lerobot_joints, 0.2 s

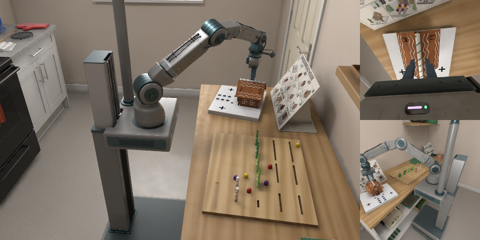R joints -28 52 23 65 -19 67 63, 562 411 187, 0 0 -100, -23 -97 0, 26. Torso joints 603. Base. Camera 359 -1272 984, -10 83 -55, 99 11 -1
{"j1.pos": -27.6, "j2.pos": 51.5, "j3.pos": 23.0, "j4.pos": 64.6, "j5.pos": -19.1, "j6.pos": 67.5, "j7.pos": 63.2, "grip.pos": 24, "t1.pos": 602.5, "forward.pos": 0.0, "left.pos": 0.0, "turn_left.pos": 0.0}

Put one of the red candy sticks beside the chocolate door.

{"j1.pos": -27.3, "j2.pos": 49.2, "j3.pos": 23.0, "j4.pos": 65.7, "j5.pos": -18.9, "j6.pos": 68.5, "j7.pos": 63.1, "grip.pos": 24, "t1.pos": 602.5, "forward.pos": 0.0, "left.pos": 0.0, "turn_left.pos": 0.0}
